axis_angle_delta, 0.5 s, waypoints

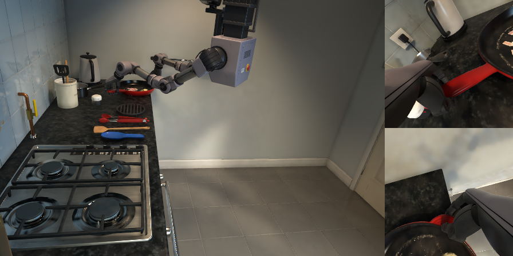R 738 -200 44, 34 68 -65, 4 -70 -72, 5, tips 16 34 123, 21 57 126, 5 53 125, -11 51 122, -28 49 109. L 721 211 53, -3 0 -100, -100 -3 3, 9, tips 15 -32 123, 22 -60 124, 5 -52 124, -11 -54 120, -31 -62 108. Base. Camera -527 1550 695, 38 -81 -43, -88 -47 10

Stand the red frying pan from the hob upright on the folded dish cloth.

right position: 0.0 -0.1 0.3; rotation: 0.63 -0.77 0.14 1.2; gripper: 0.0; thumb: 0.4 3.1 -1.5; index: -0.2 -2.5 -1.3; middle: 0.0 -1.8 -1.2; ring: 0.0 -0.4 -0.2; little: 0.0 0.0 0.0
left position: 0.1 0.0 0.4; rotation: 0.50 -0.86 0.10 0.3; gripper: 0.0; thumb: 0.4 -3.2 -1.4; index: -0.1 1.9 -0.7; middle: 0.0 0.5 -0.2; ring: 0.0 0.4 -0.1; little: -0.5 0.1 0.0
base: 0.0 0.0 0.0
